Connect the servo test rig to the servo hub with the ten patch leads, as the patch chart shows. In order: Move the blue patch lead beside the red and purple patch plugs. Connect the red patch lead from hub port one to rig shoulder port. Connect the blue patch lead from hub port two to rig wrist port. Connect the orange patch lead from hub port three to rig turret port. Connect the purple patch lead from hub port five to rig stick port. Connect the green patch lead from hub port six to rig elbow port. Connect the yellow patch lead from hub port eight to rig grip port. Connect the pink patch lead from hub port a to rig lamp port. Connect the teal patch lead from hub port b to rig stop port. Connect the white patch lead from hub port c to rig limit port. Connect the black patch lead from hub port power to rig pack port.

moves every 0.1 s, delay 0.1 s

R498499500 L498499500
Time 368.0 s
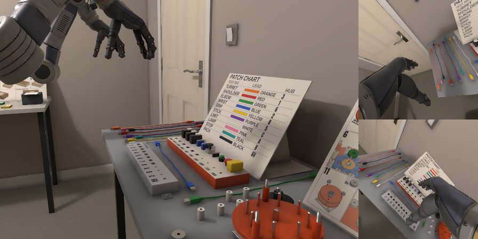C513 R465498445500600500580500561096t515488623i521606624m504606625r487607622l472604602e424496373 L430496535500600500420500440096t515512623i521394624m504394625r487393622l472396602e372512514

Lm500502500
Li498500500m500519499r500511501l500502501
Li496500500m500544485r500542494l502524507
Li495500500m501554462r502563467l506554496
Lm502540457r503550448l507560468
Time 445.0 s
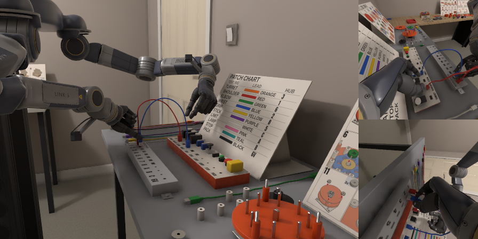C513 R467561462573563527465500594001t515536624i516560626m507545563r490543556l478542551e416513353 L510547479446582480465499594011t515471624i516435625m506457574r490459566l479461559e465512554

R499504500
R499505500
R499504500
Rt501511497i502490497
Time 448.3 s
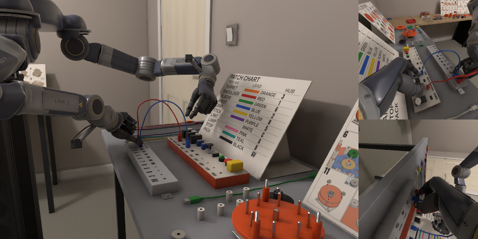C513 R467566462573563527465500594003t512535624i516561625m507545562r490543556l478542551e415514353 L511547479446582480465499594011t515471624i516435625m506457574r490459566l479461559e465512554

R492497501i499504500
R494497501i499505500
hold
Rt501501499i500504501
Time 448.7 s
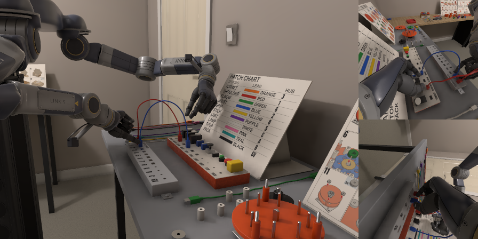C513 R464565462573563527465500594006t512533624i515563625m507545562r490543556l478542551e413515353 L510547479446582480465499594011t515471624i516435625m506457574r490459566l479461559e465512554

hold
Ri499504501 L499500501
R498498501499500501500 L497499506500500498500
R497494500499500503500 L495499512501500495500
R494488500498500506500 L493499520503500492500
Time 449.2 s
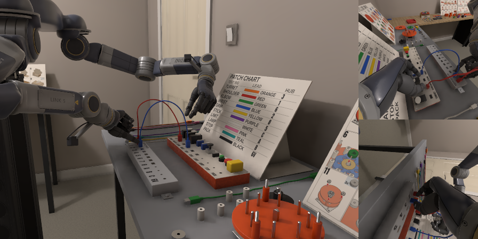C513 R464564462572564527465500594006t512534623i515565625m507545562r490543556l478542551e413515353 L510547481448583481465500594011t515471624i516435625m506457574r490459566l479461559e464512555

R491484500496500510500e519479498 L491499529504500490500
R488479503495500513500t501497501i500497500m500499505r500498504l500500502e527475501 L488498536505500487500
R486476508494500515500t502495501i501498500m500499506r500499504l500498505 L487498541505500485500e473500538
R486474516494500516500t502495501i500498500m500499508r500499503l501497504 L486499542506500484500e470499537
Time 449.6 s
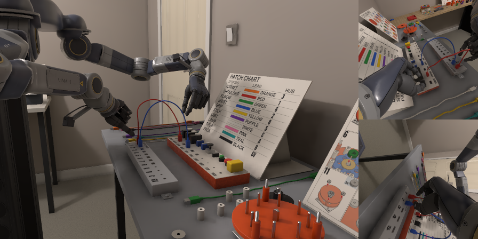C513 R460557462560577523465500594007t513533624i515566626m507544565r490542559l478542552e421506352 L506547494463592486465500594011t515471624i516435625m506457574r490459566l479461559e457513567

R487474525494500516500r500498504l501498504 L486499542506500484500e468500534
R488476534493500517500m499500505r500498504l500500503e564486539 L486499542506500484500e466502530
R490479540493500517500m499500502l500500503e564485549 L487499542506500484500e463503527
R491486544494500517500m500500502r500500502e555489555 L487499542506501484500e462503524
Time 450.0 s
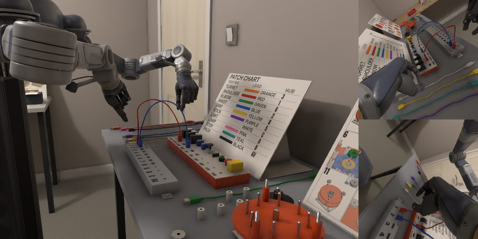C513 R453547474538591514464500593010t514529624i515565626m506543572r490540564l478540558e445498363 L502547513488599495464500593011t515471624i516435625m506457574r490459566l479461559e442513583

R492495546494501517500m500501502r500500502e546495558 L486500542506501485500
R493504546494500517500l500500501e536502558 L485500541506500485500
R494511547494500516500 L486499541506500485500
R495514547494500516500 L487499541506500484500
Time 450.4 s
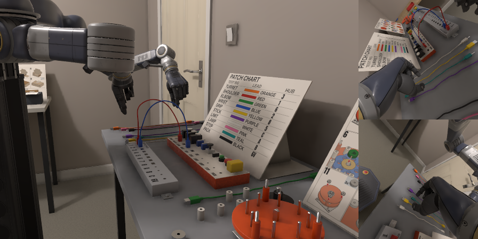C513 R450546494512599504465500594011t514529624i515565626m506544574r490540566l478539559e466495389 L497547533512599504465500594011t515471624i516435625m506457574r490459566l479461559e423516593

R496515547494500517500 L488501540506500484500
R496515547495500517500e507518555 L492505538507500484500e458514499
R496515547495500517500e502516555 L498509536507500484500e464515495
R496515547494500516500e497518556 L506514533506500485500e472519490
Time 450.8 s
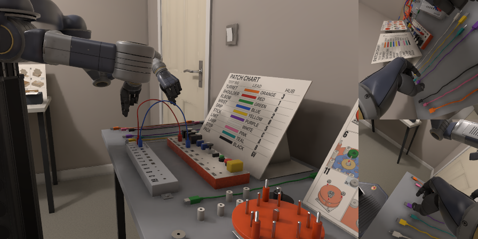C513 R447553515486599494465500594011t514529624i515565626m506544574r490540566l478539559e473502414 L494548551536592513465500594011t515471624i516435625m506457574r490459566l479461559e403522595

R496516547494500516500e491518557 L512519531506500485500e480522487
R497516546495501516500e486516557 L516522529506500484500e485522485
R497515544495501516500e481512558 L517522527506500485500
R497514539495501514500 L516519523506500486500
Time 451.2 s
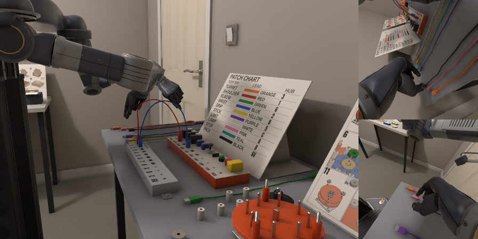C513 R444560536461591485464500593011t514529624i515565626m506544574r490540566l478539559e469509440 L501557565556580521465500594011t515471624i516435625m506457574r490459566l479461559e392531589

R498512533496501511500 L513517520505500488500
R498509525497501508500 L510513515504500491500
R498506516498500506500 L507508510503500494500
R499503508499500503500 L503503504
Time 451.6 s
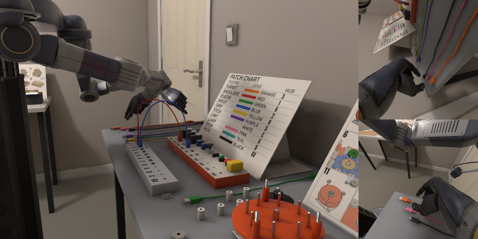C513 R442564549446582480464500593011t514529624i515565626m506544574r490540566l478539559e458512462 L507563574568568526465500594011t515471624i516435625m506457574r490459566l479461559e390539583

L500501500500500499500
L499499499
hold
hold
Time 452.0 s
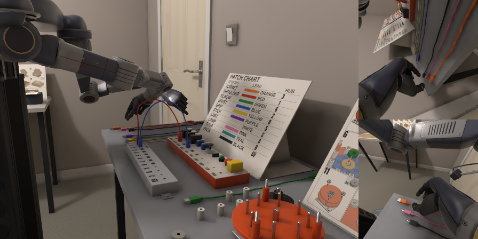C513 R442565551445581479464500593011t514529624i515565626m506544574r490540566l478539559e455512467 L508564575569567526465500594011t515471624i516435625m506457574r490459566l479461559e390540582

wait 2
R499499498
R499499497 L500499497
hold
L499499498
